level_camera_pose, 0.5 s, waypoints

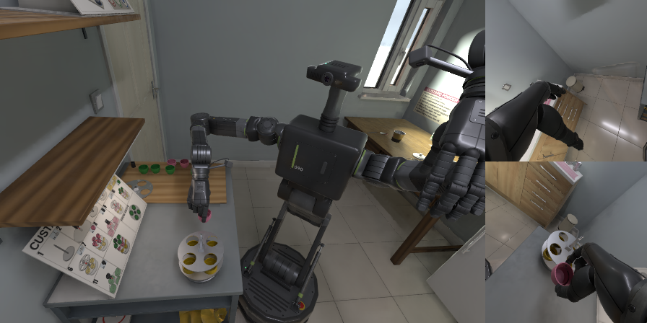R -88 635 573, 0 100 1, 8 1 -100, 28, tips 15 17 124, 15 75 125, 6 45 63, -10 43 55, -22 41 51. L 316 203 274, 0 100 -1, 56 0 83, 96, tips 15 12 123, 21 -106 124, 4 -106 125, -13 -107 122, -28 -104 102. Base. Camera 783, 5 56 83, 100 -9 0
R478659393500600501508501400028t500500500i500500500m500500500r500500500l500500500 L579551318500600499556500583096t500500500i500500500m500500500r500500500l500500500 B500500500

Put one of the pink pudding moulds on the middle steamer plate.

R490655364500600500505500400013t500511498i501490498l501500500
